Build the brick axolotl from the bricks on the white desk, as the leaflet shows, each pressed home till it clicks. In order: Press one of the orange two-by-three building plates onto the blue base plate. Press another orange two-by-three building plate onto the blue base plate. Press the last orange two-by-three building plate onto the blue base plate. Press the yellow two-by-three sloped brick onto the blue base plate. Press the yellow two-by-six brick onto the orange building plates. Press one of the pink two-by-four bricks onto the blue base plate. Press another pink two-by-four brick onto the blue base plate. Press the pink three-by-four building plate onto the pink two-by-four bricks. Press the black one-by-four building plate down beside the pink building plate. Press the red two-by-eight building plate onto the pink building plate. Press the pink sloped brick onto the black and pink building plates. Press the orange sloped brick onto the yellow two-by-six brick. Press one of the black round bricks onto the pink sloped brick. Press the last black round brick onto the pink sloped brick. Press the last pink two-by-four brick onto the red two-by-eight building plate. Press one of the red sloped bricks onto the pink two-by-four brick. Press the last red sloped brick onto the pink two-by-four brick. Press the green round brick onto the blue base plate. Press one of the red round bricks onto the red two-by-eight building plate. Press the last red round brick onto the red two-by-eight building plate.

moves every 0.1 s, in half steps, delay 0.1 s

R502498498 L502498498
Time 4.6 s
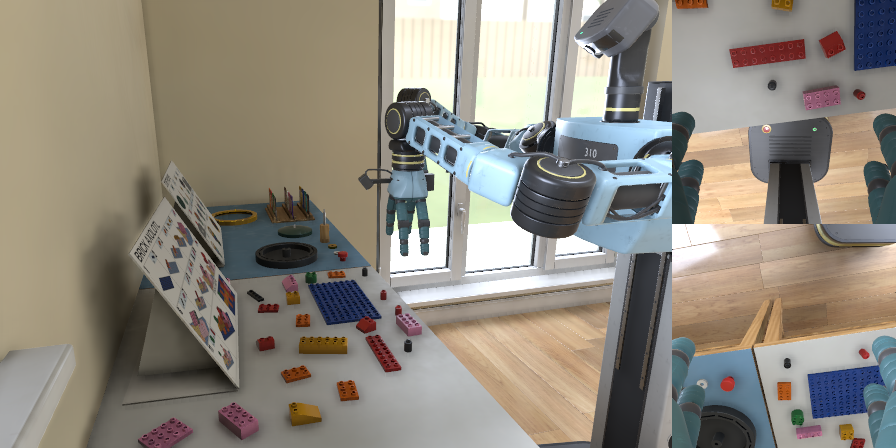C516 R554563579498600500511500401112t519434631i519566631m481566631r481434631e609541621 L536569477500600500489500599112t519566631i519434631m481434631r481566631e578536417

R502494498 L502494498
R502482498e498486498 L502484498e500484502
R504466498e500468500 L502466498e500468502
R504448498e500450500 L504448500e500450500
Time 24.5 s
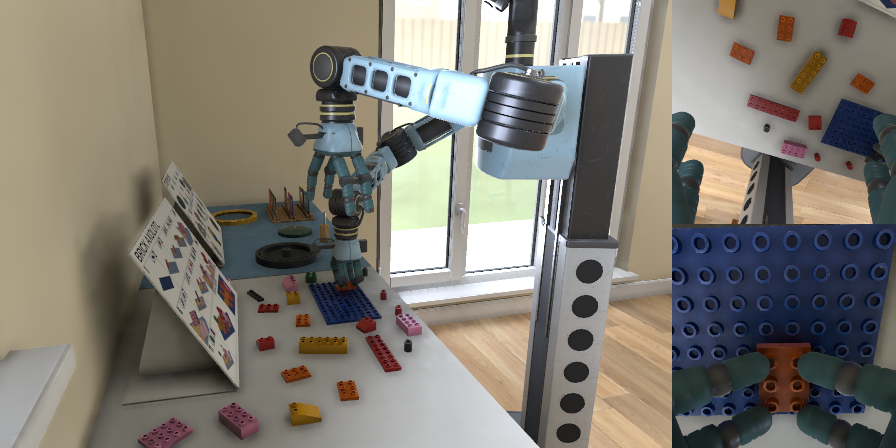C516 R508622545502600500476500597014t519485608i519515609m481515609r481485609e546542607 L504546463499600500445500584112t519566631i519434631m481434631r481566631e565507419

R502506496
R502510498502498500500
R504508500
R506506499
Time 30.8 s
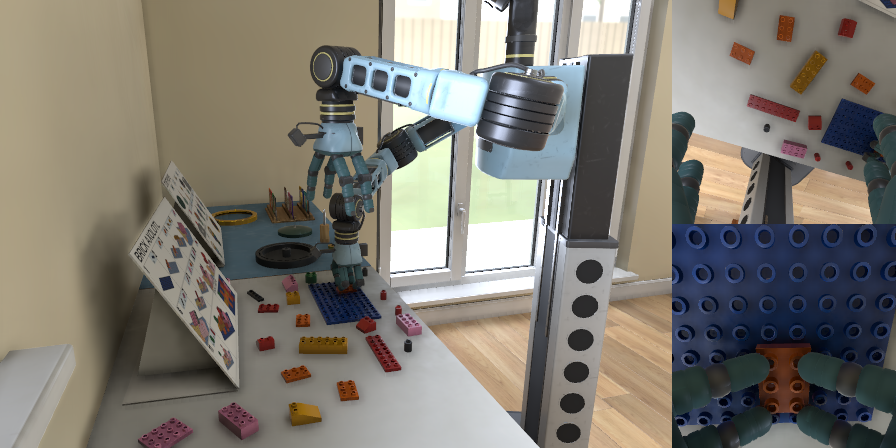C516 R508624545501600502476499597014t519485608i519515608m481515608r481485608e547543605 L504546463499600500445500584112t519566631i519434631m481434631r481566631e565507419

R502496502t500498500i500502500m500502500r500498500 L481526490500502500500t500489500i500511500m500511500r500489500
R502488502t500497500i500503500m500503500r500497500 L474564485t500489499i500510499m500510499r500490499
R502474502 L470602483500506500500t500489498i500511500m500511500r500489500
R502460502t500498501i500502501m500502500r500497500 L468624482500506500500t500489493i500511495m500511495r500489495
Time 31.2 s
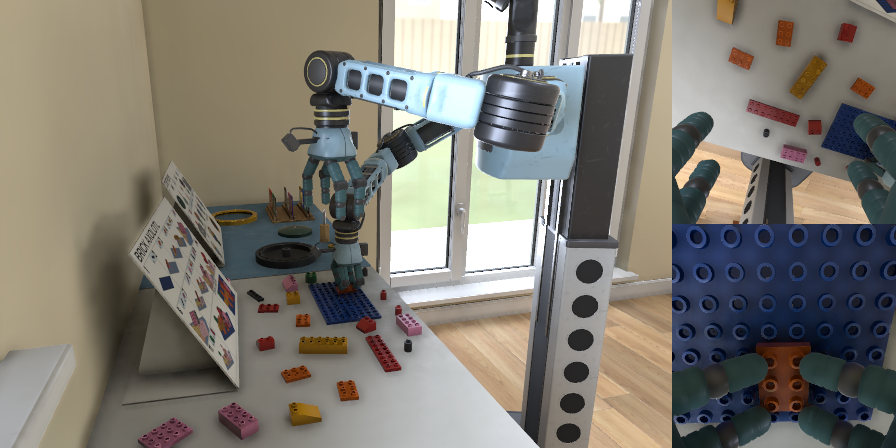C516 R508623545501600501476499597018t519483607i519517608m481517609r481483608e546542606 L500552461500600500446500584084t519549631i519449631m481449631r481551631e563509420

R503448510m500502500 L466632482500508502500t500485485i500512489m500512489r500488489
R504438522500502498500t500499501i500501501 L466634480498510502500t500484483i500517482m500517482r500483482
R505424544500508498500r500499501 L463636478498510502500t500488486i500515484m500515484r500485484
R510412569500512498500 L463636478500510502500t500491491i500511488m500511488r500489488
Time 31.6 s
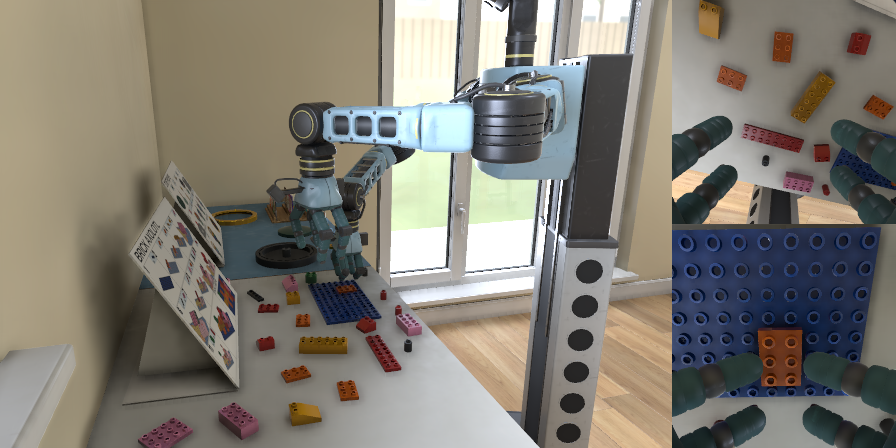C516 R508615547501600501476500597021t519481608i519519609m481519609r481481608e545538612 L494573457501600500450500587048t519530615i519466619m481466619r481534619e560514422

R515404595500518500500 L463638478500508502500t500493496i500508493m500508493r500492493e465538528
R519402615500522500500 L462636480500508504500t500497498i500506496m500506496r500494496e463538532
R523402628500528498500 L468628484498508504500t500498500i500502498m500502498r500498498
R525402636502532498500 L474616487t500499500i500502499m500502499r500498499
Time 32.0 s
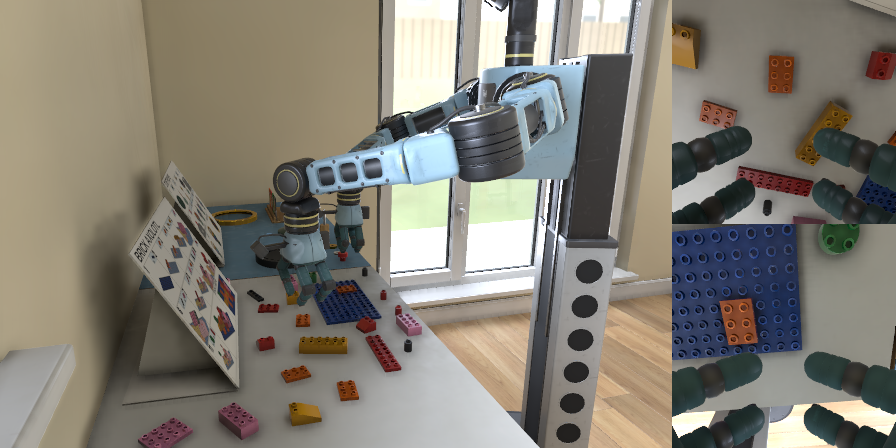C516 R510599562501600500486500599022t519481609i519519609m481520609r481480609e549530631 L487596454501600501455500589031t519523609i519476610m481476610r481524610e554521427

R526400640502534498500 L485594492
R526398640502536498500 L493570495
R524398640502536498500 L500540498i500501500m500501500r500499500
R522400640502536496500 L502518500
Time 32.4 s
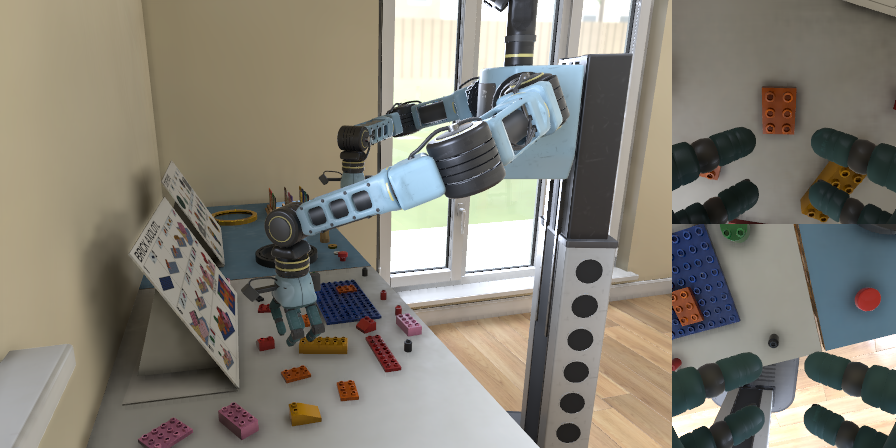C516 R514582585500600500506500600022t519481609i519519609m481520609r481480609e561522649 L484611452501600500456500590029t519522609i519477609m481477609r481523609e551526431

R520402639502536496500
R520402637502536498500
R521402634502534498500
R521404632502530498500
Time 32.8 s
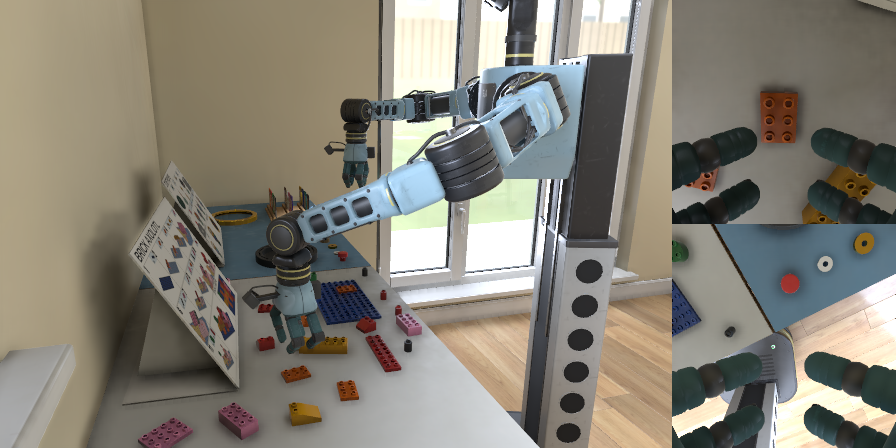C516 R517566608501600499526500597022t519481609i519519609m481520609r481480609e576514660 L484613452500600500456500590028t519522609i519478609m481478609r481522609e551526431

R522408622500526498500
R520416608500522498500
R518432587502516498500
R513450563502510498500
